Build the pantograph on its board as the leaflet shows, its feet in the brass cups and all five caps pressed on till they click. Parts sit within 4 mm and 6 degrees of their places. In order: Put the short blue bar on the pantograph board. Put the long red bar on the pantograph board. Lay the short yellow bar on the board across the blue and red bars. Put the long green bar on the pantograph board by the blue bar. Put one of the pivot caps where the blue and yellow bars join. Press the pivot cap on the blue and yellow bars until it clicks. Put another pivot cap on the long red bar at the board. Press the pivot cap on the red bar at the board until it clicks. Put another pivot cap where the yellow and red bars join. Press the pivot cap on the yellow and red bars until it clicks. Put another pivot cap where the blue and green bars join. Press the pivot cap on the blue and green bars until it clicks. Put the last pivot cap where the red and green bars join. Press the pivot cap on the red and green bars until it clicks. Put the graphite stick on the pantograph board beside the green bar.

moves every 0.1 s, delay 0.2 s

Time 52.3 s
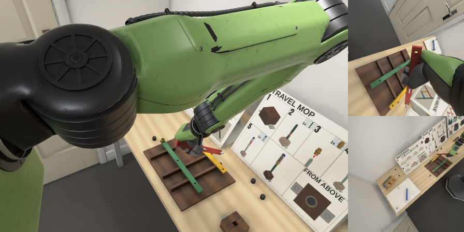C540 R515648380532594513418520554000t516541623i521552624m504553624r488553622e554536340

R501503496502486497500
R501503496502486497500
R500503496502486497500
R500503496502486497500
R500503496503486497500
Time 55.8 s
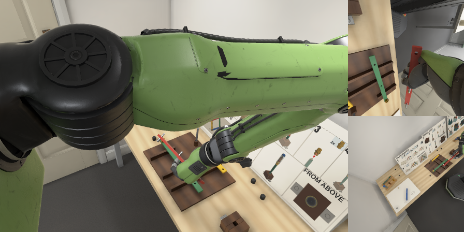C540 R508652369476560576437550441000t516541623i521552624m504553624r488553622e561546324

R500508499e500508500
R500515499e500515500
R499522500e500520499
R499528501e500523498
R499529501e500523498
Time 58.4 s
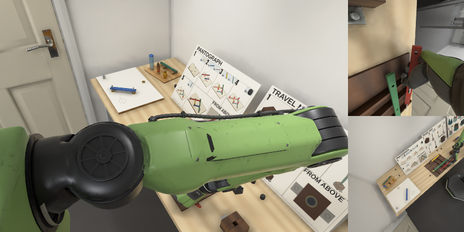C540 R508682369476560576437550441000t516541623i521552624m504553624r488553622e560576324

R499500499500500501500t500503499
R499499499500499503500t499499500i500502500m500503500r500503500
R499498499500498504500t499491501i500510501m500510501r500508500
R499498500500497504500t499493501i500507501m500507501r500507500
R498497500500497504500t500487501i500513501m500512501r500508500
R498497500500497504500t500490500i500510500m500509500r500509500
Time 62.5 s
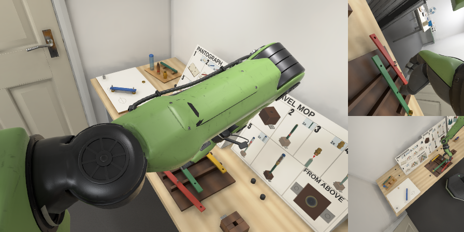C540 R511664386469589533426499432042t515518625i521575625m504575625r488576622e545559353

R499491510493503495500t500501500i500499500
R499490510493503495500
R499490509494503496500r500499500
R499490509494503496500
R499490509494503495500t500501500
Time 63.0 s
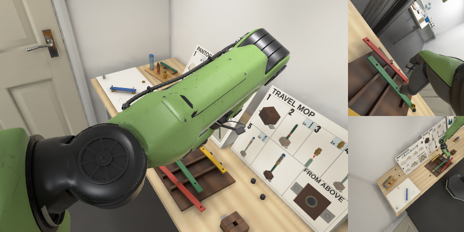C540 R511659391478595522422496437040t515519624i521574625m504575625r488575622e540555358

R498490509494503495500i500499500m500499500
R497490509495503495500m500499500r500499500
R498490508495503495500
R498491508495503496500
R497491508495503496500m500499500
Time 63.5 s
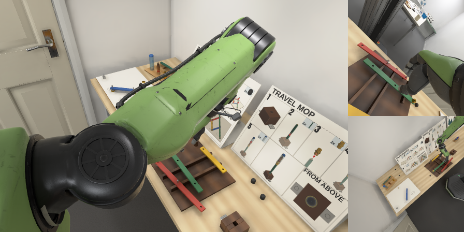C540 R511654396487598512419496442038t515520624i521573625m504574625r488574622e534551363

R496490509495503496500m500499500
R495490508495503496500t500505500i500497500m500499500
R495491507495503496500t500501500i500499500r500499500
R495490508496503496500
R495491507496503496500
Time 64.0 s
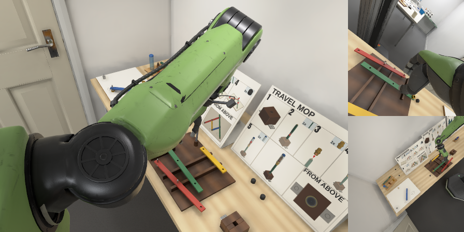C540 R509649400496600503415498447035t515523624i521572625m504573625r488574622e528548367

R496494504
R499498501499501499500
hold
R500500500
B499500501
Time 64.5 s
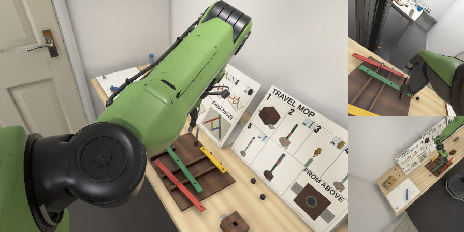C540 R508646402501600499413500450036t515521624i521572625m504572625r488573622e525547369

B491500506
B477500516
B461499527
B450498534
B446498536
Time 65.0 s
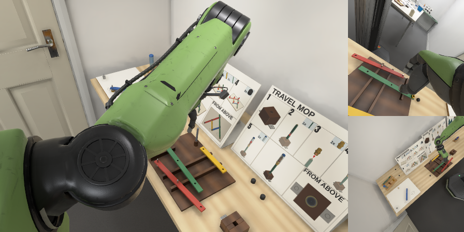C540 R505646399501600498415500448036t515521624i521572625m504572625r488573622e524547364

R499499499 B448498534
B456499529
B469499520
R500501502 B486500509
R500502502
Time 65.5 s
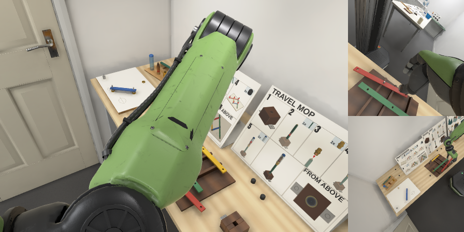C540 R499646379501600499422500438036t515521624i521572625m504572625r488573622e521547349

hold
hold
hold
hold
hold
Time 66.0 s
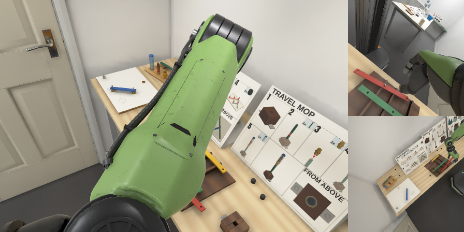C540 R499646379501600499422500437036t515521624i521572625m504572625r488573622e521547349

hold
hold
hold
hold
R500503500e500504500
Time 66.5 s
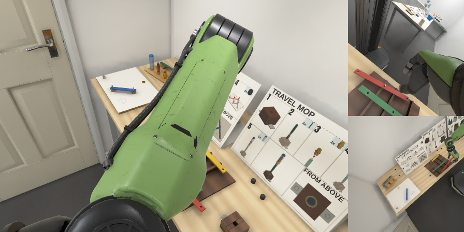C540 R499646379501600499422500437036t515521624i521572625m504572625r488573622e521547349

R500510500e500510500
R500518500e500517500
R500524500e499522501
R499527500e499524501
R499526501e499523501
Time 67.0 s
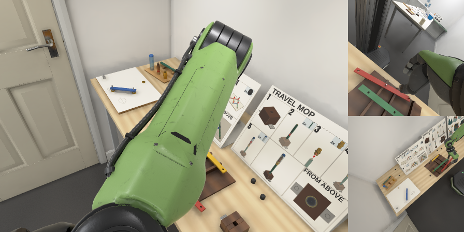C540 R499652378501600499422500437036t515521624i521572625m504572625r488573622e521554349

R499525501e499523500
R499523501e500522500
R499523501e500522500
R500523501e500522500
R500521501e500522500
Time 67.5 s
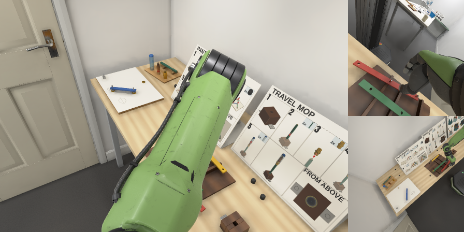C540 R499665378502600500422501437036t515521624i521572625m504572625r488573622e521566349

R499516501e501520499
R499508501
hold
R500499499
hold
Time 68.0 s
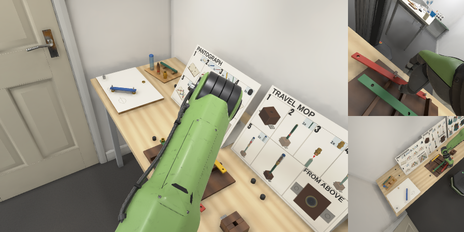C540 R499673379501600499422500437036t515521624i521572625m504572625r488573622e521574349

hold
R501501499
R501501498500500501500
hold
hold
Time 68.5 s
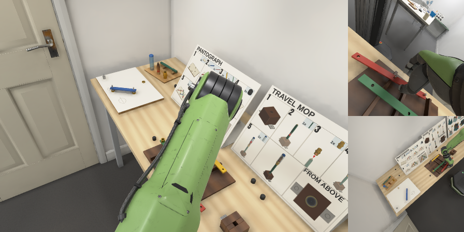C540 R499673378501600499422500437036t515521624i521572625m504572625r488573622e522574349

hold
R499502500
R500508500e500509500
R500516500e500517500
R500518501e500519500
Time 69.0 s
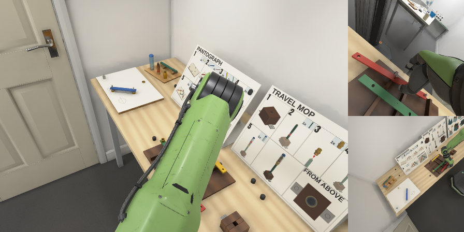C540 R499675378500600499422500437036t515521624i521572625m504572625r488573622e522575349

R499513501e499514500
R499506500
hold
hold
hold
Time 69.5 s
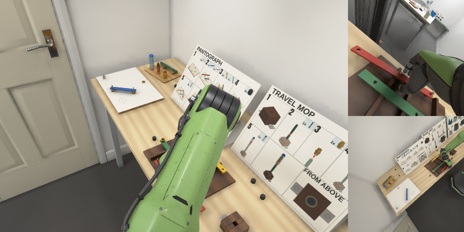C540 R499680378500600499422499437036t515521624i521572625m504572625r488573622e522581348

Rt500501500i500499500r500499500
Rt500505500i500495500m500495500r500495500
hold
Rt500505500i500495500m500495500r500495500
Rt500504500i500495500m500495500r500495500
Rt500504500i500495500m500495500r500495500
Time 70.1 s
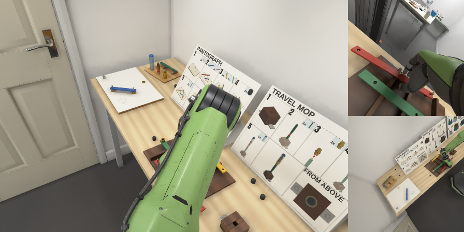C540 R499680378500600499422499437026t515526624i521567625m504567625r488568622e522581348

Rt500504500i500495500m500495500r500495500
Rt500504500i500495500m500495500r500495500
Rt500504500i500495500m500495500r500495500
Rt499500500i500499500m500497500r500495500
Rt500511497i500495498m500498499r500496500
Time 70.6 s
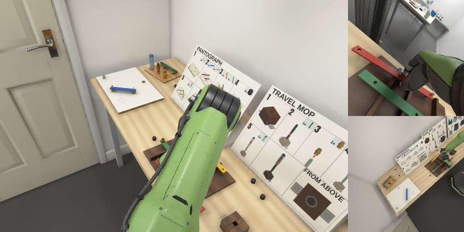C540 R499680378500600499422499437015t515530625i521561626m504560626r488560622e522581348

Rt502521493i499490496m500496498r500497499
Rt503528489i499486494m500495497r500496498
Rt502526490m500494497
Ri500484494m501493497
Ri500483494
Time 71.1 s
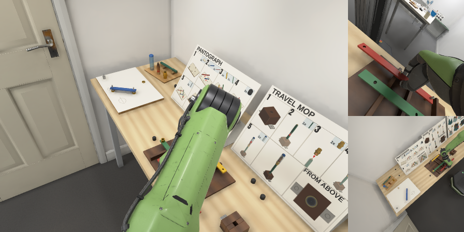C540 R499680378500600499422499437012t517533624i521561625m504559625r487557622e522581348

hold
hold
R500497500
R500490500e500491500
R500482500e500482500
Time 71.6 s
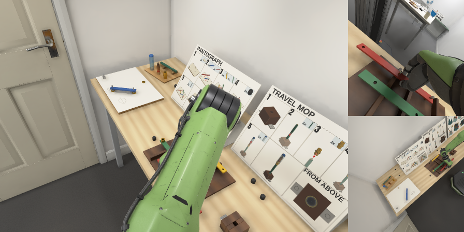C540 R499680378500600499422499437012t517532624i522560625m505559625r487557622e522581348

R500476499e500477500
R500474498t500526490i498484494e501477500
R500475499e500477500
R500481500e499479501
R500489499e499487501
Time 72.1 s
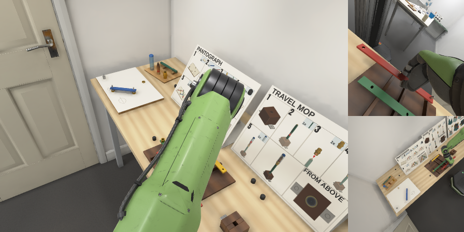C540 R499668378499600499422499437012t516532624i521560626m505559625r487557622e522570348

hold
R500500500
hold
hold
hold
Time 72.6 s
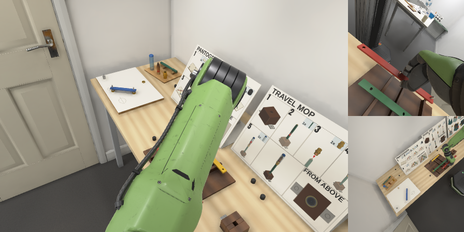C540 R499666378500600499422499437012t516532624i521560626m505559625r487557622e522566348

R500497500
R500491500e500492500
R500483500e499483500
R500476499e500477500
R500472499t499526490m500494498r501497499e500476499
R500472500e500476499
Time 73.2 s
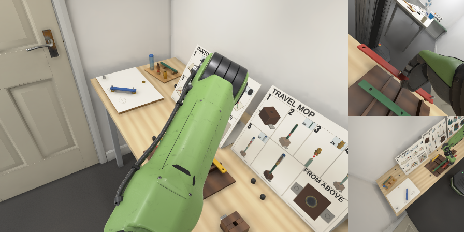C540 R499660378500600499422499437012t516532624i521560626m505559625r487557622e522560348

R500476499e500477500
R500476499e500478500
R500477499e500478500
R500479499e500478500
R500485499e499482501
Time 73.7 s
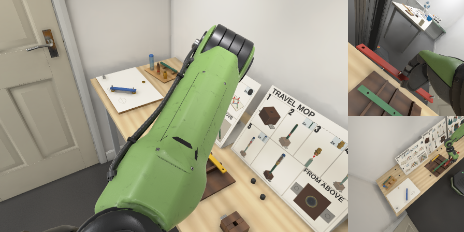C540 R499647378499600498422498437012t516532624i521560626m504559625r488557622e522547348

hold
hold
R500500500
hold
hold
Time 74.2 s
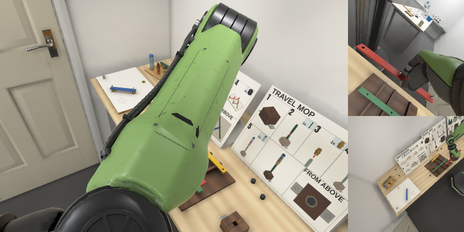C540 R499642378500600499422499437012t516532624i521560626m504559625r488557622e522543348

R500499499500504499500
R500500499500508499500
R500501498500508500500
R500501499500506501500
R500501499500507501500
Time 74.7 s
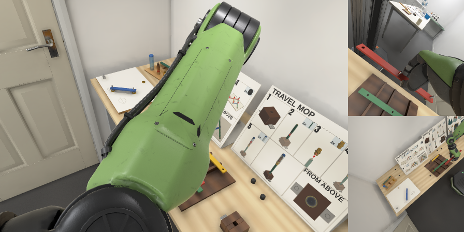C540 R499642378501600499418500443012t516532624i521560626m504559625r488557622e524542347

R500503499500509500500
R500503498500510500500
R501503498500510500500
R501505499500511500500
R501507499500513500500
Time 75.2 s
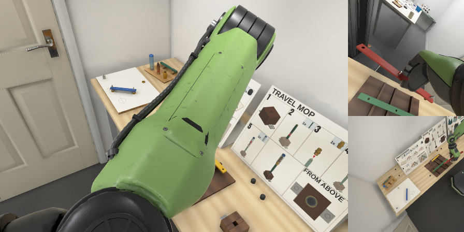C540 R499643377500600499410499456012t516532624i521560626m504559625r488557622e530543344

R501507498500512500500
R501507498500511500500
R501507498501512500500
R501508498501513500500
R500508498500512500500
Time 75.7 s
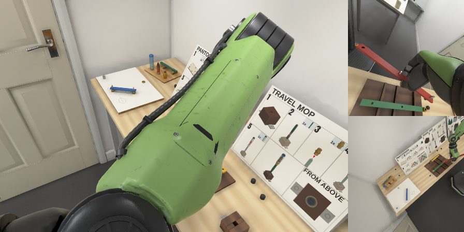C540 R500647377500600499403499477012t516532624i521560626m504559625r488557622e536545341

R500508499500511500500
R501509499500512500500
R501511498500513500500
R501511498500514500500
R502510498500514500500
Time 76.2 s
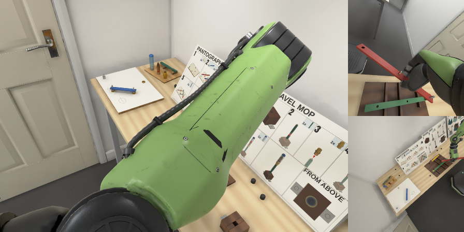C540 R500652376500600499400500500012t516532624i521560626m504559625r488557622e542548337

R502510498500514500500
R501510497500514500500
R501509498501514500500
R502509497501514500500
R502508498500513500500
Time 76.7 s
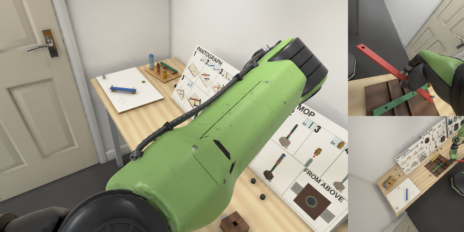C540 R501657376500600499403500526012t516532624i521560626m504559625r488557622e547552333

R501506498500511500500
R500506499500512500500
R500506498500513500500
R500506497500514500500
R501505498500514500500
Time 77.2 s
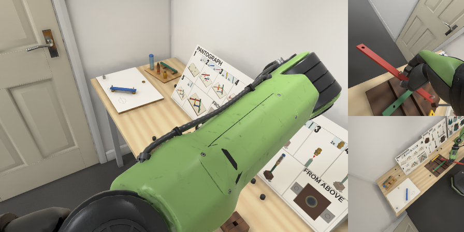C540 R502662375500600500413500548012t516532624i521560626m504559625r488557622e551556329

R501504498500514500500
R500504498500515500500
R500504497501515500500
R501503498501514500500
R501501498500512500500
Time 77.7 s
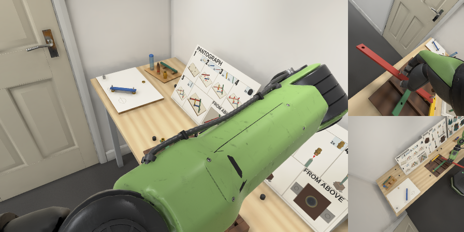C540 R503664374499600500429500570012t516532624i521560626m504559625r488557622e554559325

R501501499500511500500
R501501498500511500500
R501500498500513500500
R501500498500512500500
R501499499500511500500
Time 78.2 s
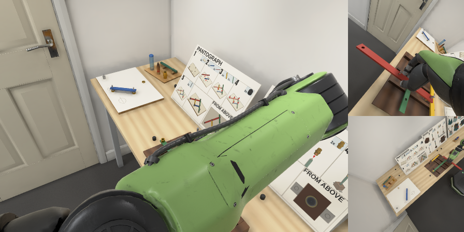C540 R504665373499600500447499585012t516532624i521560626m504559625r488557622e555560324

R501499499500512500500
R501498498500513500500
R500498498500512500500t499525491m500493497r500496498
R501498498500510499500
R500499498500509500500
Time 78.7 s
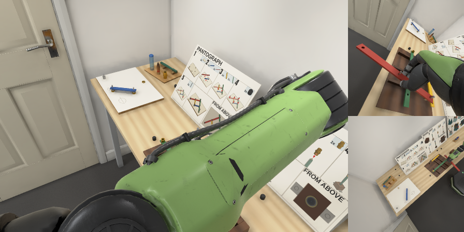C540 R505665373499600501468499595012t516532624i521560626m504559625r488557622e554559326

R500499499500509500500
R500499500499508500500
R500500500499506500500
R500501499500507500500
R500501498500508499500
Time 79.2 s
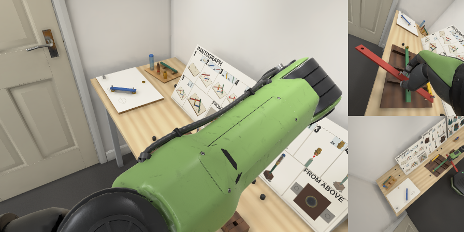C540 R506664372499600500483500599012t515532625i521559625m504559625r487557621e549556331

R500501499
R500501500500502500500
R500500500
hold
hold
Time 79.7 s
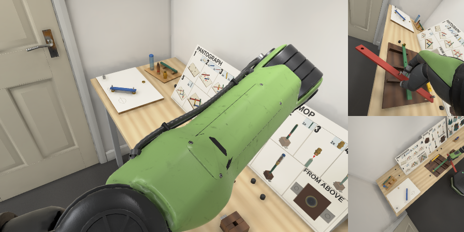C540 R506664372500600500492500600012t515532625i521559625m504559625r487557621e545554335

B505500500
B513500500
B523500500
B532500500
B541500500
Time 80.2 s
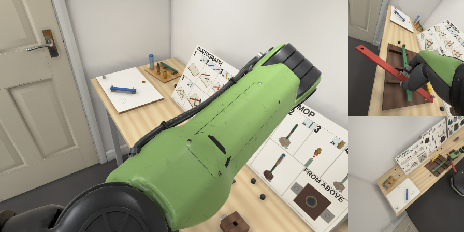C540 R504664375500600500492500600012t515532625i521559625m504559625r487557621e543554340

B548500501
B555500501
Rt500526490m500494497r501497499 B560500502
B565500503
B568500503
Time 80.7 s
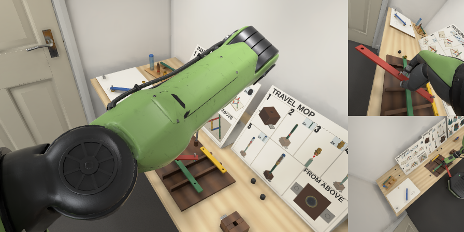C540 R492664397500600500491500600012t515532625i521559625m504559625r487557621e530554364

B570500503
B570500503
B569500504
B567500504
B563500503
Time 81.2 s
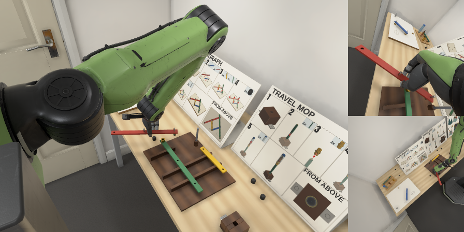C540 R473664431500600500490500600012t515532625i521559625m504559625r488557622e512554398

B558500503
B552500503
B544500502
B537500501
B528500501
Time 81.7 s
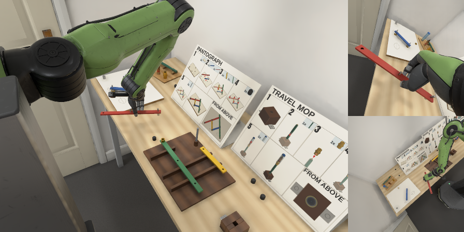C540 R457665459500600500489500599012t515532625i521559625m504559625r488557622e496554425

B519500501
B509500501
B505500500
B510500498
B520500495
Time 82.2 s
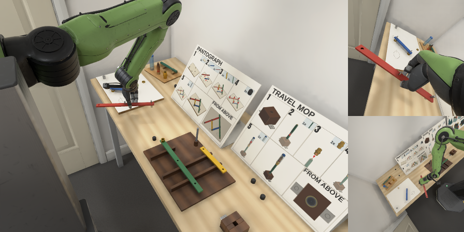C540 R451665469500600500489500599012t515532625i521559625m504559625r488557622e492554434

B530500492
B539500489
B547499487
B554499485
B560499485
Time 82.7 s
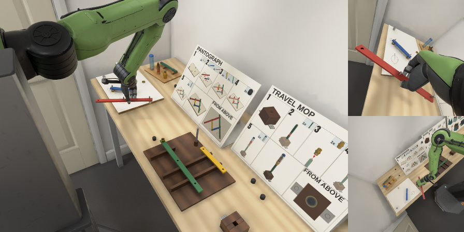C540 R448664481500600500491500600012t515532625i521559625m504559625r488557622e487554446

B564499484
B568499483
B570499483
R500500500 B570499482
B568499482
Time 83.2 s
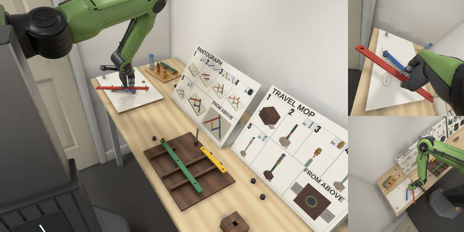C540 R441664508500600500498500600012t515532625i521559625m504559625r488557622e478554472

B566499483
B562499484
Rt501526489r500497499 B557499485
B551499487
B542499490
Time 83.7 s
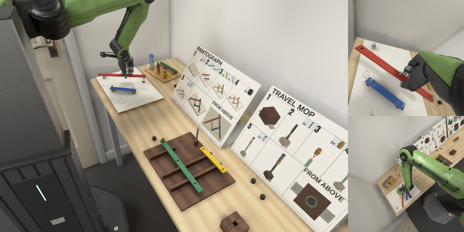C540 R436665537500600500504500600012t515532625i521560625m504559625r488557622e471554498

B534500493
B525500495
B515500496
hold
hold
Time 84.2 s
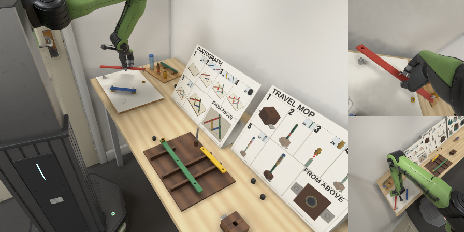C540 R434665553500600500507500600012t515532624i521560626m504559625r488558622e468554511

hold
hold
hold
R499499500
R498497498501500501500
